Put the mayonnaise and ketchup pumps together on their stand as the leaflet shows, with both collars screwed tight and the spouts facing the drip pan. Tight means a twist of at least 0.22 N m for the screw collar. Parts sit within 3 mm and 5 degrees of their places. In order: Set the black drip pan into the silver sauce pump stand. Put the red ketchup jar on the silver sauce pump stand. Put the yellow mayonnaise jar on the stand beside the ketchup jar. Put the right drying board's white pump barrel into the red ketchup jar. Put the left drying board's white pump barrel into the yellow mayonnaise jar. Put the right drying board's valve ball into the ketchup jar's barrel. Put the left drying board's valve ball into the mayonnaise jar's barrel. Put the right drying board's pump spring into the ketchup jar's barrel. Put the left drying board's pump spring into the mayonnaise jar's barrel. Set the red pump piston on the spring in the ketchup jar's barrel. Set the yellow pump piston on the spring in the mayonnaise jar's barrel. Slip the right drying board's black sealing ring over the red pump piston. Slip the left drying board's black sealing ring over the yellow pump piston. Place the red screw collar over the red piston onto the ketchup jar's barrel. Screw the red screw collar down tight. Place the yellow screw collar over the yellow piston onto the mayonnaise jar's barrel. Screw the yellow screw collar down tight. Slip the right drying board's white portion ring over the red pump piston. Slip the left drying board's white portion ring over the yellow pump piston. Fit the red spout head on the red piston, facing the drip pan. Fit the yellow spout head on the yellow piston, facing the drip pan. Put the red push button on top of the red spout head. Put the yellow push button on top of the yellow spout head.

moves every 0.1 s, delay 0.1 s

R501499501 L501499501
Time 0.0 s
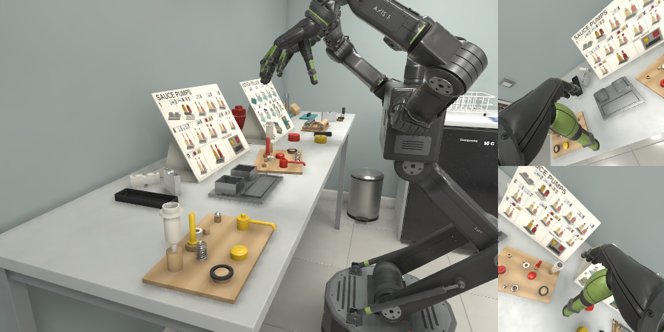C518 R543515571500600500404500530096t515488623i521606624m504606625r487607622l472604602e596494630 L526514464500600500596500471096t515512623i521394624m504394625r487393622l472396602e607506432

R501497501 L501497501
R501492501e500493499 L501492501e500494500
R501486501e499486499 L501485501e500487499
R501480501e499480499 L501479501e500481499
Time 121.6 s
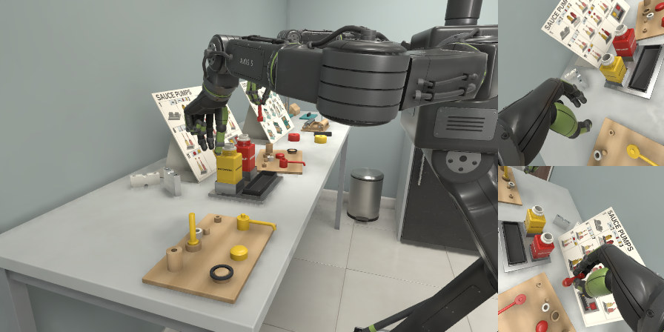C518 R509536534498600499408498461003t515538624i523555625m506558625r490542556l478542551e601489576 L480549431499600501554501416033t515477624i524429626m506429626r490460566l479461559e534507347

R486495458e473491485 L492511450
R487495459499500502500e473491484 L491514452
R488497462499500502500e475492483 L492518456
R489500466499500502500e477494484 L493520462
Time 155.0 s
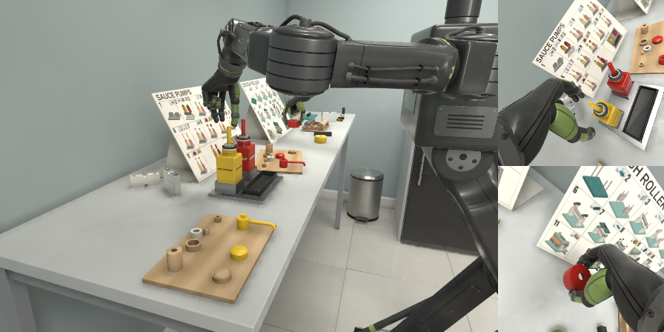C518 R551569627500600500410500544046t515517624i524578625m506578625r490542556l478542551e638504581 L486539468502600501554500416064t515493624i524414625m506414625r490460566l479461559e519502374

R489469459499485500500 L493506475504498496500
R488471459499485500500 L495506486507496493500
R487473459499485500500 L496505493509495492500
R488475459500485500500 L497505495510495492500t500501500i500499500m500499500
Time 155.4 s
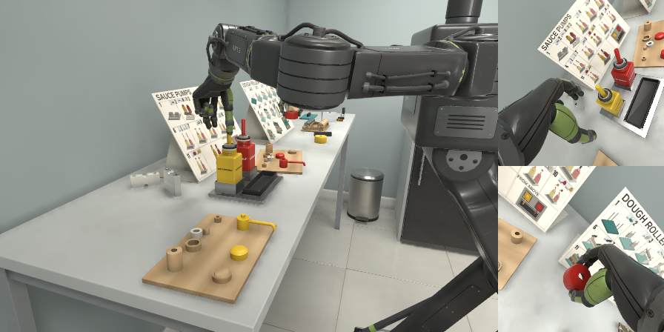C518 R545555608500600500402500521046t515517624i524578625m506578625r490542556l478542551e640504581 L482542458509599508558502418073t515497624i524409625m506409625r490460566l479461559e523507365

R487477460500484500500 L498506494510495491500
R487480460499482500500 L498507494510495491500m500499500
R487484462499482500500 L498508495509494491500
R487486463500482500500 L498508496509494491500t500501500i500499500m500499500
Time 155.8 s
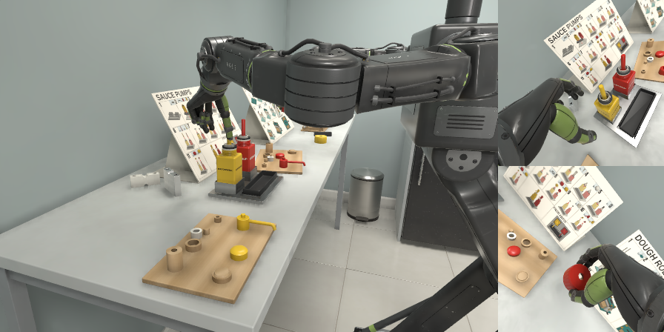C518 R539547592500600500400500497046t515517624i524578625m506578625r490542556l478542551e637502581 L481545457520595524564505424075t515498624i524408626m507408625r490460566l479461559e525512361

R488488463500482500500e484489501 L498508496510495491500e501507497
R488488463499483500500e483487500 L498509496510495492500m500499500e504510494
R488487464500483500500 L498509496510495492500
R488488463500482500500 L498509497510495491500t500501500i500499500m500499500
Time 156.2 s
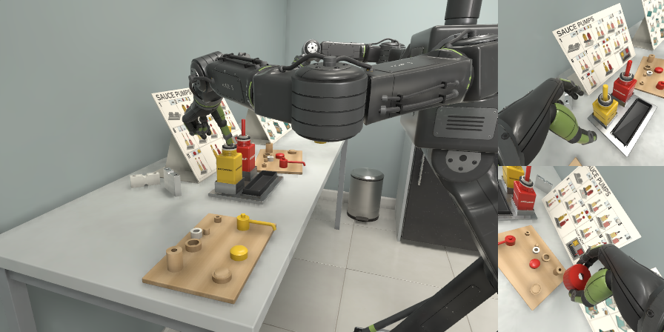C518 R533542576500600500404500471046t515517624i524578625m506578625r490542556l478542551e630498581 L480549457530587538571507430077t515499624i524407626m507407625r490460566l479461559e527517358

R488488462499482500500 L497509496510494491500
R488488463499483500500 L497509496509494491500m500499500
R488489463500482500500 L498509496510495491500
R488489463500482501500 L499509497510495491500t500501500i500499500m500499500
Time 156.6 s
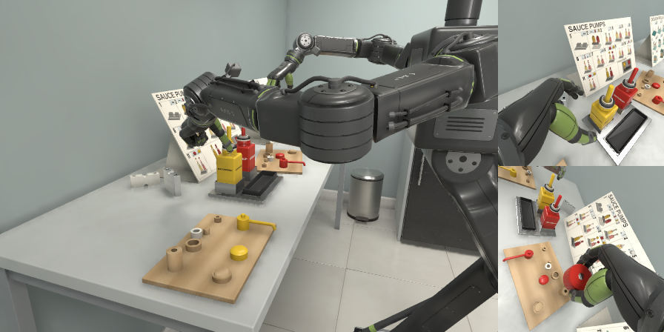C518 R528537561500600500415500447046t515517624i524578625m506578625r490542556l478542551e620494581 L479553456537576553577506437079t515500624i524407626m507406625r490460566l479461559e529522357

R486490463500482500500e471489494 L499510497510495491500
R486492464500483500500e468489493 L499510498510495492500m500499500
R485494467500483500500e468492492 L499510498509494491500
R486496471499482500500e468495490 L500510498509494491500i500499500m500499500
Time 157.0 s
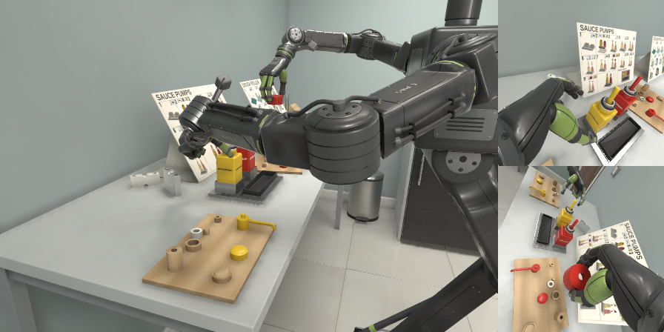C518 R521534545500600500433500426046t515517624i524578625m506578625r490542556l478542551e608490578 L478557456542562566582504444080t515501624i524406626m507406625r490460566l479461559e532528356

R487497473499482500500 L500510498510495491500
R487496473500483500500 L500509499510495491500t500501500m500499500
R487496472500483500500 L500507500510495492500
R486498473500482500500 L501509500509495492500i500499500
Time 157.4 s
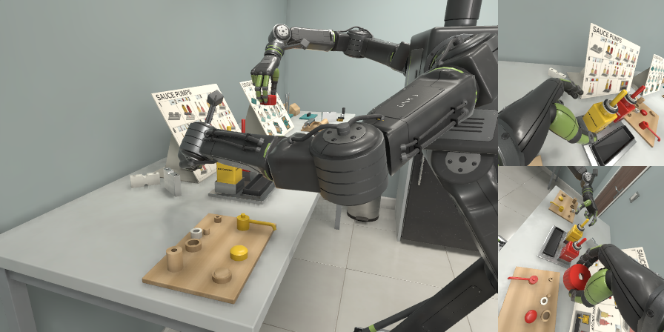C518 R515533534500600500454500411046t515517624i524578625m506578625r490542556l478542551e594489573 L478560456544546577587500451082t515502624i524405626m507405625r490460566l479461559e535536356

R485500474500482500500t501517497m501492498r500501499 L501509501508495492500
R484501474500483500500e465500479 L503509503507496494500
R485499474500483500500e467499477 L506511509504498497500
R486498474500482500500e467500474 L508514516
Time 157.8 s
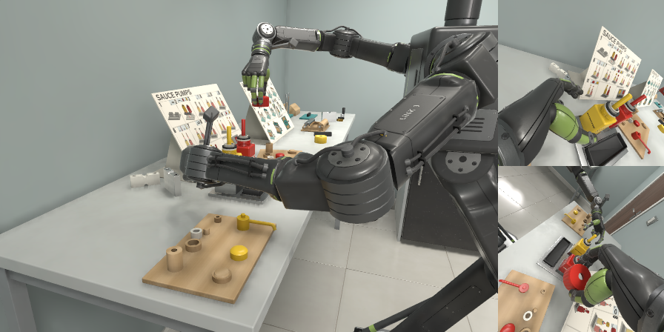C518 R508533522501600500479500402046t515517624i524578625m507578625r490543556l478542551e580489564 L478564457543533584590497456083t515502624i524404626m507405625r490460566l479461559e537541357

R486499474500482500500e467502471 L510514519
R485499475500483500500 L511512518500500500500
R486499476500484500500 L511509517
R487501478500485500500 L510507516
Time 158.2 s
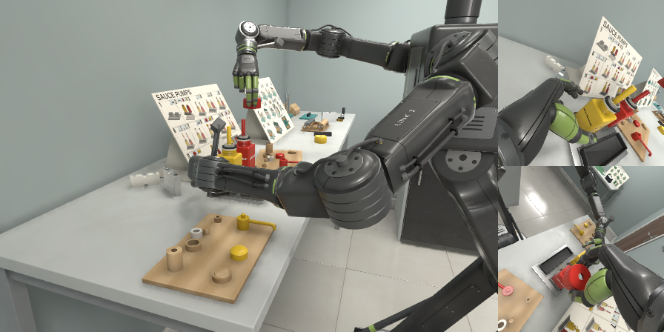C518 R501533511501600500505500400046t515517624i524578625m507578625r490543556l478542551e566490552 L482570465543532584590496456083t515502624i524404626m507405625r490460566l479461559e537545361

R490504478500489501500 L509505515
R493508480500494501500 L509504515
R496510486 L508503513
R499509492 L507502510
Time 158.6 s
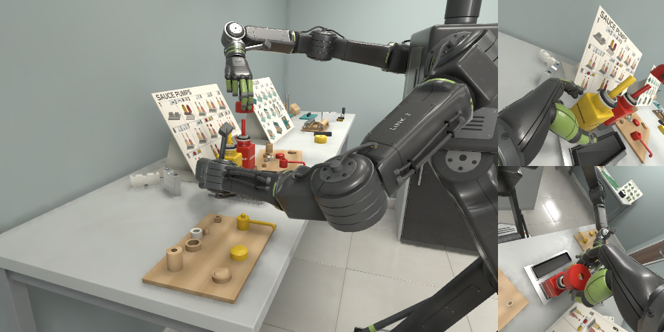C518 R496536502501600500519500402046t515517624i524578625m507578625r490543556l478542551e560493543 L485573471543532584590496456083t515502624i524404626m507405625r490460566l479461559e537547364

R501505497 L504501506
R502501500
hold
hold
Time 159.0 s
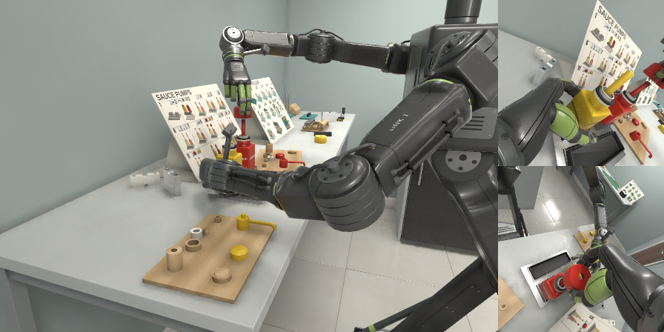C518 R496538501500600500519500402046t515517624i524578625m507578625r490543556l478542551e559494543 L486574473543532584590496456083t515502624i524404626m507405625r490460566l479461559e537547364

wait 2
R502499501 L501498501
R502499502 L501498502
R502499502
hold
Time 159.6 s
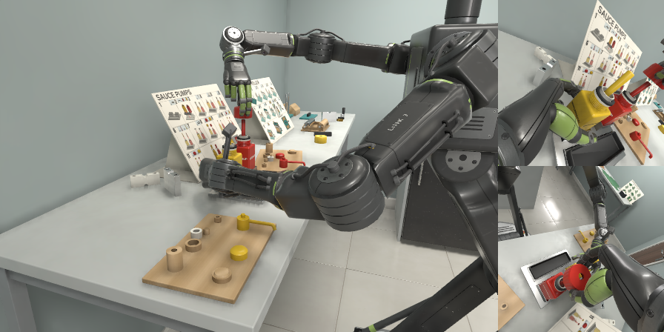C518 R496538501500600500519500402046t515517624i524578625m507578625r490543556l478542551e560494543 L486574473543533584590496456083t515502624i524404626m507405625r490460566l479461559e536547365

hold
R503504500
R503509499
R502511500e498503498
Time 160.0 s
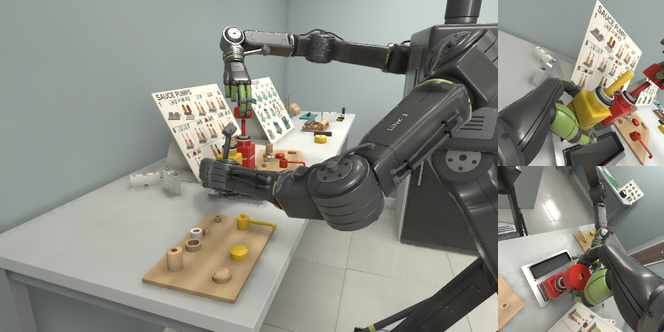C518 R496539501500600500519500402046t515517624i524578625m507578625r490543556l478542551e560495544 L486574473543533584590496456083t515502624i524404626m507405625r490460566l479461559e536547365

R502510500
R502509500t502517497
R501509501
R501507501
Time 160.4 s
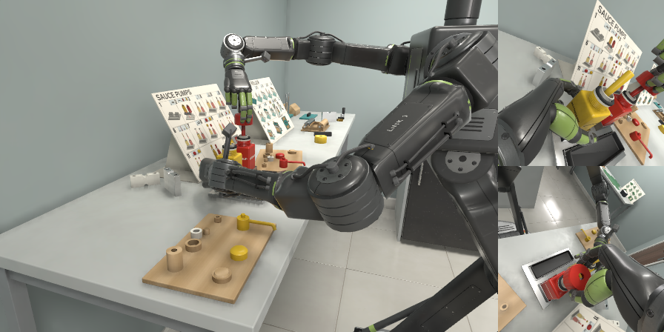C518 R496544501500600500519500402046t515517624i524578625m507578625r490543556l478542551e560496544 L486574473543533584590496456083t515502624i524404626m507405625r490460566l479461559e536547365

R502505500
R502503500
R502503501
R501504501
